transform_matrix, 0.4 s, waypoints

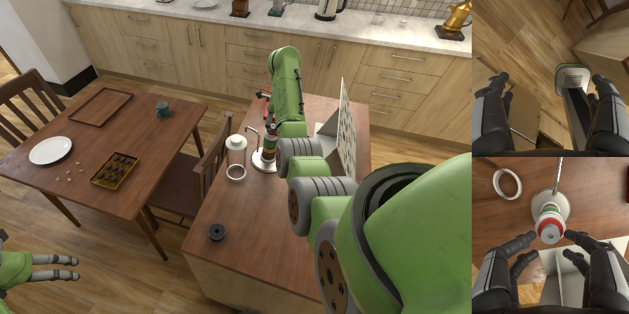R 594 -476 204, -6 -4 -100, 54 -84 0, 43, tips 18 -30 147, 18 29 147, -18 29 147, -18 -29 146. L 416 307 202, 0 0 -100, 0 -100 0, 126, tips 18 74 147, 18 -74 147, -18 -74 147, -18 74 147. Base. Head -28 50. Camera 102 -37 799, 57 -30 -77, -47 -88 0
right matrix: 0.838 0.543 -0.057 0.594 0.542 -0.839 -0.038 -0.476 -0.068 0.001 -0.998 0.204; gripper: 0.043; thumb: 0.018 -0.030 0.147; index: 0.018 0.029 0.147; middle: -0.018 0.029 0.147; ring: -0.018 -0.029 0.146
left matrix: 1.000 -0.001 -0.001 0.416 -0.001 -1.000 0.002 0.307 -0.001 -0.002 -1.000 0.202; gripper: 0.126; thumb: 0.018 0.074 0.147; index: 0.018 -0.074 0.147; middle: -0.018 -0.074 0.147; ring: -0.018 0.074 0.147
base: 0.000 0.000 0.000
head: -0.489 0.871

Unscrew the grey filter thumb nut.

right matrix: 0.836 0.546 -0.057 0.594 0.545 -0.838 -0.038 -0.476 -0.068 0.001 -0.998 0.204; gripper: 0.015; thumb: 0.018 -0.017 0.147; index: 0.018 0.018 0.147; middle: -0.018 0.015 0.147; ring: -0.018 -0.014 0.147
left matrix: 1.000 -0.001 -0.001 0.416 -0.001 -1.000 0.001 0.307 -0.001 -0.001 -1.000 0.202
head: -0.487 0.871
